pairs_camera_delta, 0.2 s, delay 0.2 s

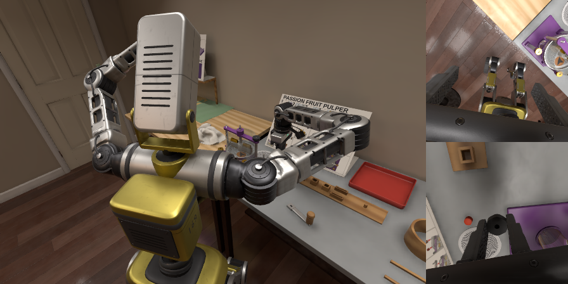R 300 53 946, 10 84 53, -65 46 -61, 28. L -148 -198 834, 10 84 54, 95 9 -31, 110. Base. Camera 704, -10 -84 -54

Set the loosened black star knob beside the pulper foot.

R: position x=+37 y=+66 z=+34 rotation rx=+3.7 ry=+28.9 rz=+18.3 grip=-28 | base forward=+0 left=+0 turn_left=+0.0
